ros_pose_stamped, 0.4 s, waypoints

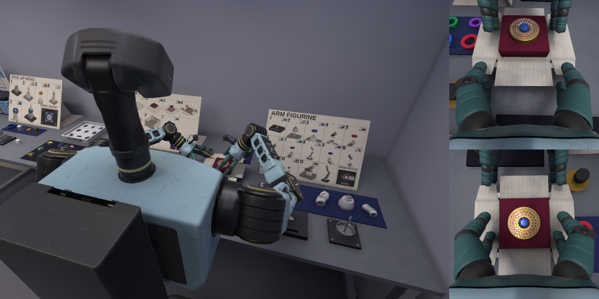R 570 -33 63, 0 58 -82, 100 0 0, 103, tips 19 -60 131, 19 60 131, -19 60 131, -19 -60 131. L 571 67 45, -1 -77 -64, -100 0 1, 112, tips 19 66 131, 19 -66 131, -19 -66 131, -19 67 131. Base. Camera -228 -252 720, 79 22 -57, 27 -96 0
right_pose: {position: {x: 0.5704, y: -0.0333, z: 0.0629}, orientation: {x: -0.675, y: -0.673, z: -0.213, w: 0.215}}
right_gripper: {position: 0.1031}
right_thumb: {thumb_x: 0.0186, thumb_y: -0.0597, thumb_z: 0.1309}
right_index: {index_x: 0.0186, index_y: 0.0596, index_z: 0.1310}
right_middle: {middle_x: -0.0186, middle_y: 0.0602, middle_z: 0.1310}
right_ring: {ring_x: -0.0186, ring_y: -0.0600, ring_z: 0.1310}
left_pose: {position: {x: 0.5706, y: 0.0673, z: 0.0451}, orientation: {x: 0.640, y: -0.640, z: 0.297, w: 0.303}}
left_gripper: {position: 0.1117}
left_thumb: {thumb_x: 0.0186, thumb_y: 0.0659, thumb_z: 0.1314}
left_index: {index_x: 0.0186, index_y: -0.0659, index_z: 0.1310}
left_middle: {middle_x: -0.0186, middle_y: -0.0660, middle_z: 0.1313}
left_ring: {ring_x: -0.0186, ring_y: 0.0666, ring_z: 0.1314}
base: {forward: 0.0000, left: 0.0000, turn_left: 0.000}

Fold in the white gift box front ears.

right_pose: {position: {x: 0.5706, y: -0.0336, z: 0.0522}, orientation: {x: -0.676, y: -0.673, z: -0.213, w: 0.214}}
right_thumb: {thumb_x: 0.0186, thumb_y: -0.0599, thumb_z: 0.1309}
right_index: {index_x: 0.0186, index_y: 0.0602, index_z: 0.1307}
right_ring: {ring_x: -0.0186, ring_y: -0.0597, ring_z: 0.1307}
left_pose: {position: {x: 0.5709, y: 0.0423, z: 0.0529}, orientation: {x: 0.640, y: -0.642, z: 0.298, w: 0.300}}
left_index: {index_x: 0.0186, index_y: -0.0658, index_z: 0.1311}
left_middle: {middle_x: -0.0186, middle_y: -0.0665, middle_z: 0.1314}
left_ring: {ring_x: -0.0186, ring_y: 0.0665, ring_z: 0.1314}
